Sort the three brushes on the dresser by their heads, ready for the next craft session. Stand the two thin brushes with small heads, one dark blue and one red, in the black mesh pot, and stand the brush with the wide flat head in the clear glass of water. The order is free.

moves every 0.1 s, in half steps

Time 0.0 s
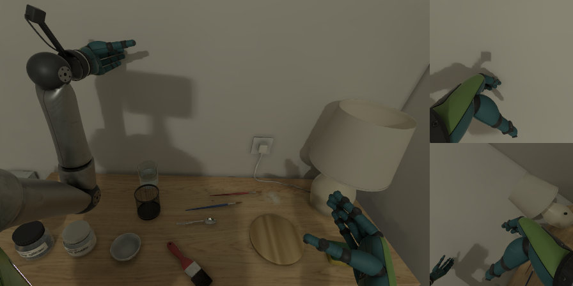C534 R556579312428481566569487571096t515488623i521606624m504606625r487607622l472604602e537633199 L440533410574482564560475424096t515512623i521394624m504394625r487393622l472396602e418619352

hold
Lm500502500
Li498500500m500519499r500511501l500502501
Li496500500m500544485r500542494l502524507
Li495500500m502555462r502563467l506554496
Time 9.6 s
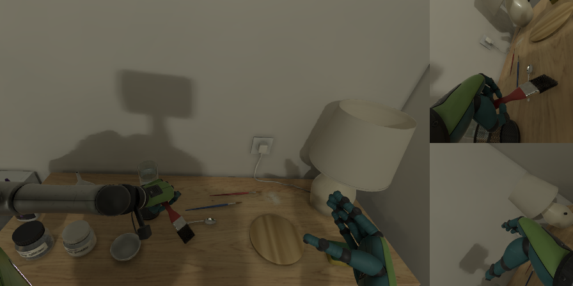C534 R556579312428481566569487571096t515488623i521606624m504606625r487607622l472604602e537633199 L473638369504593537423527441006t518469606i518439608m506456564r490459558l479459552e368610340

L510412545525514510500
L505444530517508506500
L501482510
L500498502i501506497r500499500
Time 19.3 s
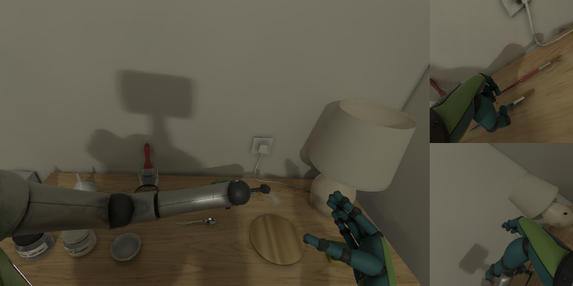C534 R556579312428481566569487571096t515488623i521606624m504606625r487607622l472604602e537633199 L521657390497599514522514404014t517473606i517432608m506457574r490460566l478461559e445621343

L500512498
L500524498500498500500
L500532498
L500532500
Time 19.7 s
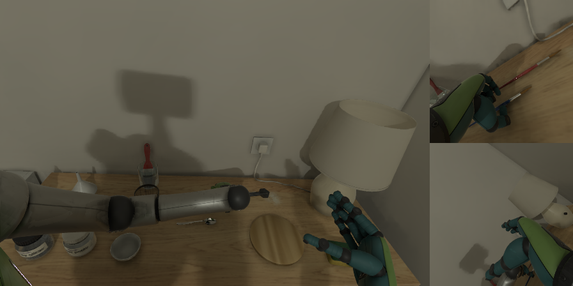C534 R556579312428481566569487571096t515488623i521606624m504606625r487607622l472604602e537633199 L521662390497599514523514404014t517473606i517432608m506457574r490460566l478461559e446622341

L500526500
L500518498
L500508498
hold
Lt500501501
hold
L500502500t500498501i500503500
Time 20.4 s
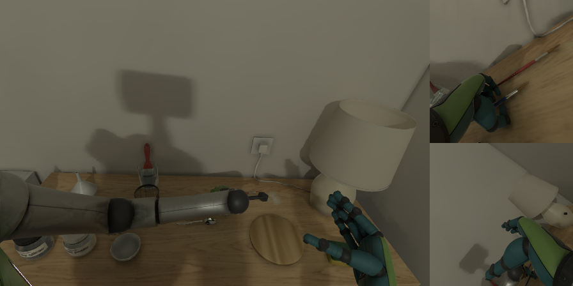C534 R556579312428481566569487571096t515488623i521606624m504606625r487607622l472604602e537633199 L521665389497599514523514404013t517473606i517432608m506457574r490460566l478461559e446623340

Lt500496500i500505500
hold
Lt500497500i500505500
Li500505500
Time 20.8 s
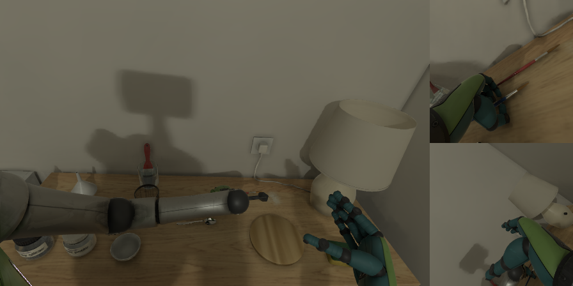C534 R556579312428481566569487571096t515488623i521606624m504606625r487607622l472604602e537633199 L521665389497599514523514404007t517470606i518437608m506457574r490460566l478461559e446623340

Lt500498500i500505500
Lt501498500i501505500
Lt501497501i501505500
Lt500497501i500505500
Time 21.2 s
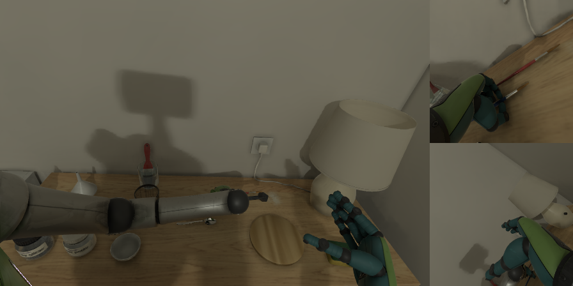C534 R556579312428481566569487571096t515488623i521606624m504606625r487607622l472604602e537633199 L521666389497599514523514404002t518467606i518442608m506457574r490460566l478461559e446623340

Lt500497501i501505500
Lt500497500i501504500
Lt500500499i500502499
Lt500498498i500503497m500500498r500500498l501500499
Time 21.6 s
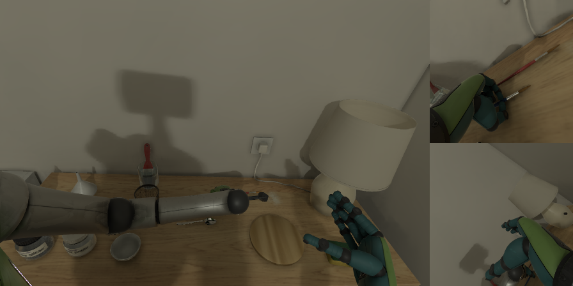C534 R556579312428481566569487571096t515488623i521606624m504606625r487607622l472604602e537633199 L521665389497599514523514404000t518465607i519446609m506457574r490460566l478461559e446623340

Lt501495497i501505496m500500497r500500497l501500497
L500500500m500500497
L500494500t501494498i501506497m500500497r500500497l501500497
L500486500m500500497r500500497l501499497
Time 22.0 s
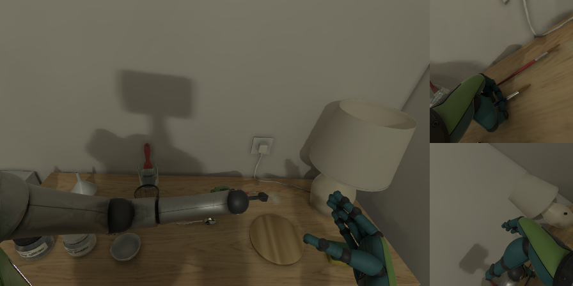C534 R556579312428481566569487571096t515488623i521606624m504606625r487607622l472604602e537633199 L521665389497599514523514404000t518465606i519447608m506456571r490460563l479461556e446623340

L500468500m500500497e497492512
L498446500500500498500i501507496m500500497r500500497l500500498e494488519
L490424501502498496500t500494497m500500497l500500498e488490521
L478410500501498494500m500500497r500499497l500500498e480490522
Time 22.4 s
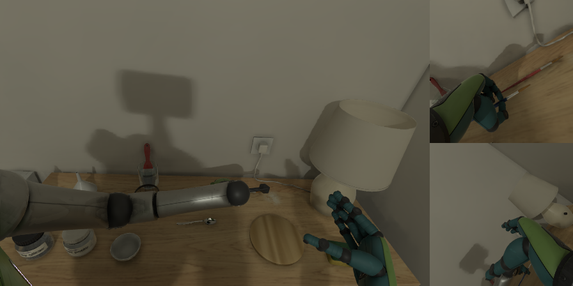C534 R556579312428481566569487571096t515488623i521606624m504606625r487607622l472604602e537633199 L520656389498599514523514404000t518465606i519447608m506456567r490460560l479460554e444621344

L466402499503496490500e468494523
L452400501505496485500m500500497l500499499e458494524
L448404499505496485500m500499498r499499499e456494522
L451414497505496485500e463494518
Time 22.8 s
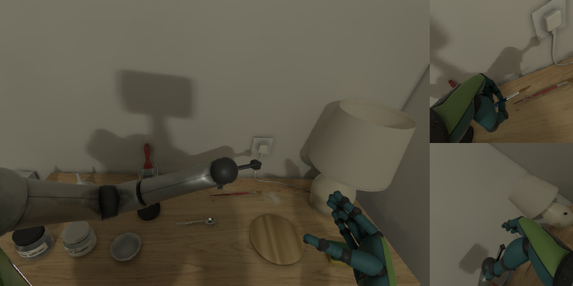C534 R556579312427481566569487571096t515488623i521606624m504606625r487607622l472604602e537633199 L511632389508598518528515405000t518464606i519447608m507456564r490459557l479459552e436620349

L472446499503496490500
L492484501m500499499r500499499l500499499
hold
L500502500500500502500
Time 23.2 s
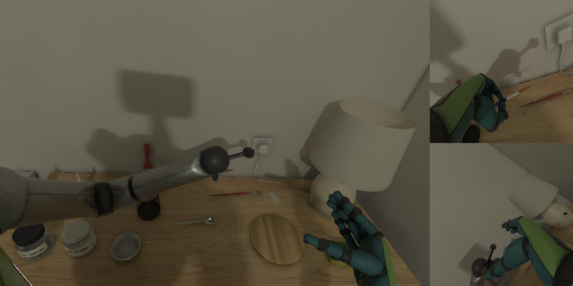C534 R556579312428481566569487571096t515488623i521606624m504606625r487607622l472604602e537633199 L507626389513597519530515406000t518464606i519447608m507455563r490458556l478458551e433619350

L498496500
L492474501502498496500
L484448502503498490500
L476424500506496483500e517524468
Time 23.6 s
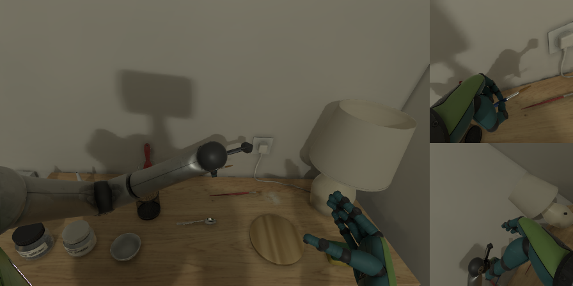C534 R556579312428481566569487571096t515488623i521606624m504606625r487607622l472604602e537633199 L505620389516597521531515406000t518464606i519447608m507455562r490458556l478458551e433618351

L468408499508494477500e540544436
L457412496508492473500e533536445
L447420497509490471500e515520466
L445434497511490469500e494516478
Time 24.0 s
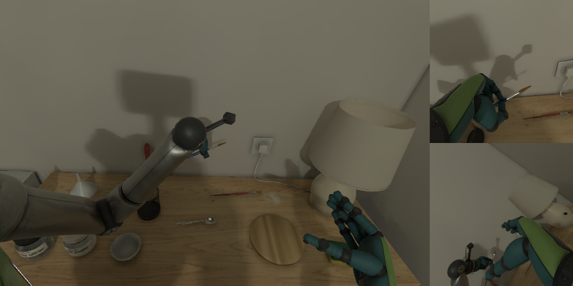C534 R556579312427481566569487571096t515488623i521606624m504606625r487607622l472604602e537633199 L497600389533590528539513409000t518464606i519447608m507455562r490458556l478458551e439626340

L448452499513490469500
L448470501513490467500
L448484499511490467500
L448498499511490467500
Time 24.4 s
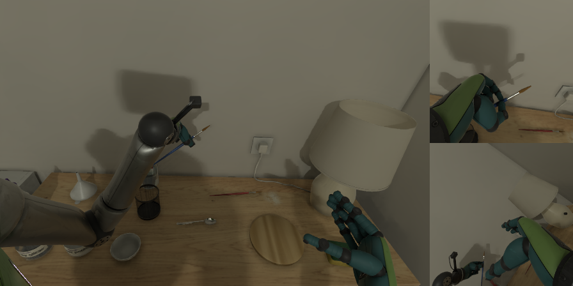C534 R556579312427481566569487571096t515488623i521606624m504606625r487607622l472604602e537633199 L487593389550578537548511413000t518464606i519447608m507455562r490458556l478458551e432631335

L448512501511490467500
L450524499511490467500
L451534497511490467500
L449538497511490467500e411528410
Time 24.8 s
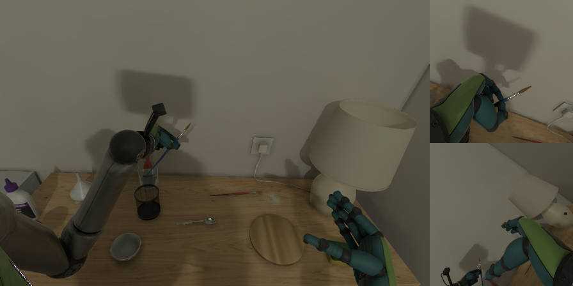C534 R556579312428481566569487571096t515488623i521606624m504606625r487607622l472604602e537633199 L476597389566557548557503418000t518464606i519447608m507455562r490458556l478458551e418639318

L450536499511490467500e394512424
L458532498511492473500e411504430
L468524497508494479500e446502435
L482514498503496488500
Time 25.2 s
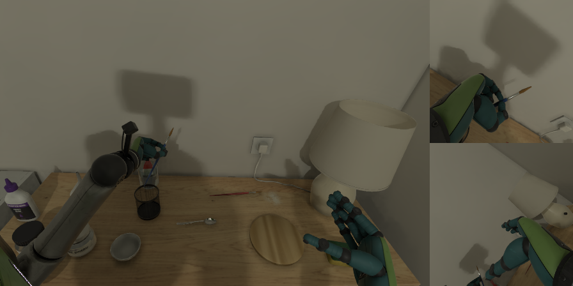C534 R556579312428481566569487571096t515488623i521606624m504606625r487607622l472604602e537633199 L467604389574539555561497421000t518464606i519447608m507455562r490458556l478458551e400641303

L494506501
hold
hold
L498520496502498496500
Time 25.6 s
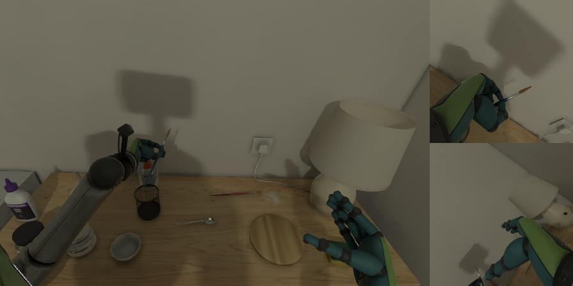C534 R556579312428481566569487571096t515488623i521606624m504606625r487607622l472604602e537633199 L466604389574537556562496422000t518464606i519447608m507455562r490458556l478458551e399641301

L495540494503498492500t501495498r500499500e462494461
L491556491e440486465
L487568491e450486455
L489564491e469490451
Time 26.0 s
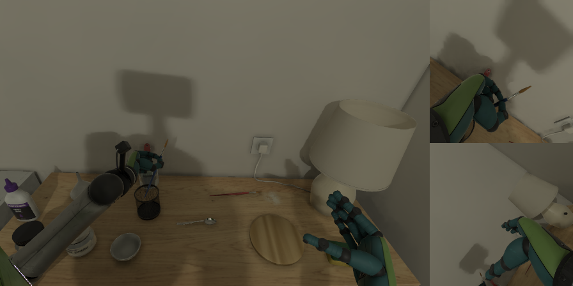C534 R556579312427481566569487571096t515488623i521606624m504606625r487607622l472604602e537633199 L464616388575534557562494422000t518465606i519447608m507455562r490457556l478458551e390639292

L491558491e469488465
L489554493e460484482
L489550495e468486483
L492544497
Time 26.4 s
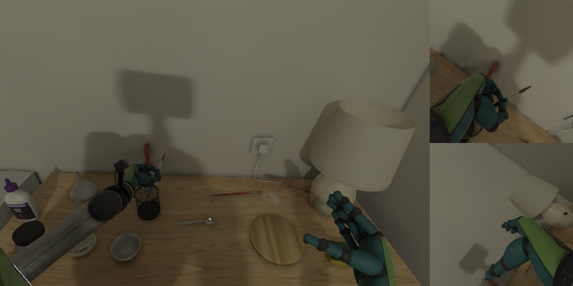C534 R556579312428481566569487571096t515488623i521606624m504606625r487607622l472604602e537633199 L462628386575534557562494422000t518465606i519447608m507455562r490457556l478458551e383636286

L494534499
L496520498
hold
hold
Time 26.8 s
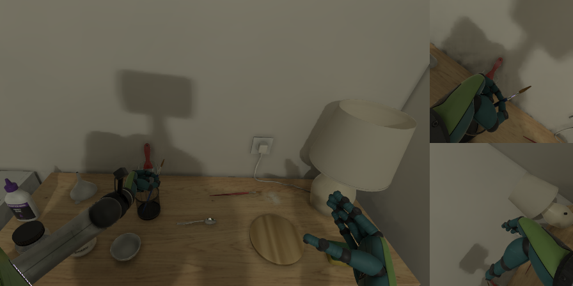C534 R556579312428481566569487571096t515488623i521606624m504606625r487607622l472604602e537633199 L461633386575534557562494422000t518465606i519447608m507455562r490457556l478458551e383636283

Lt501496499i501505497
L502496502t500499500i500502499
Lt500501500i500499500
L500496498t500501500
